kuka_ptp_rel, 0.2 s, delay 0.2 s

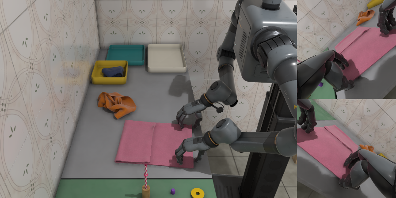R joints 8 25 -85 111 -32 -82 87, 301 47 849, 8 1 -100, 99 8 8, 43, tips 17 17 124, 26 76 125, 6 77 124, -15 78 121. L joints -26 76 -48 127 -39 -40 100, 301 254 849, 9 0 -100, -99 6 -9, 46, tips 17 -15 123, 26 -78 125, 6 -78 125, -15 -78 121. Torso joints 770. Base. Camera 380 1099 1734, 8 -81 -58, -99 -10 0

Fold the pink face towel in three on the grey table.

R: PTP_REL {A1 -0.03, A2 -0.03, A3 0.00, A4 -0.43, A5 -0.05, A6 0.35, A7 0.21}
R: GRIP(45.6)
L: PTP_REL {A1 0.12, A2 -0.26, A3 -0.09, A4 -0.30, A5 -0.03, A6 0.11, A7 -0.06}
L: GRIP(46.1)
